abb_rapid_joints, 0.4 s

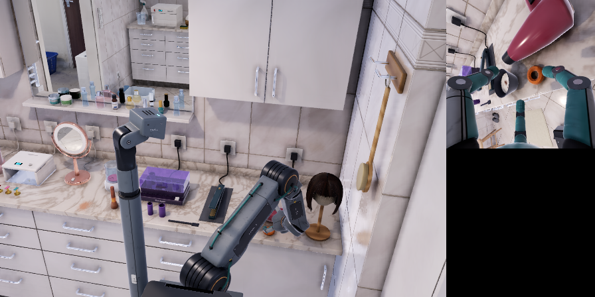R joints 34 53 105 -63 -53 -139, 649 -181 100, 73 35 -59, -53 -26 -81, 83, tips 0 -50 147, 43 25 147, -43 24 147. Torso joints 593. Camera -821 -194 1267, 86 15 -49, 18 -98 3
MoveAbsJ [33.6,52.8,105.1,-63.1,-53.1,-139.1], vmax, fine, tool0;
g_MoveTo 83.2;
Set_thumb [0.0,-49.6,146.6];
Set_index [42.8,24.8,146.6];
Set_middle [-43.3,24.5,147.0];
Set_torso [592.8];

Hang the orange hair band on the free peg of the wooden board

MoveAbsJ [32.9,54.1,104.0,-62.2,-53.0,-139.4], vmax, fine, tool0;
g_MoveTo 83.7;
Set_thumb [0.0,-49.3,146.6];
Set_index [43.0,25.0,146.6];
Set_middle [-43.7,24.6,147.0];
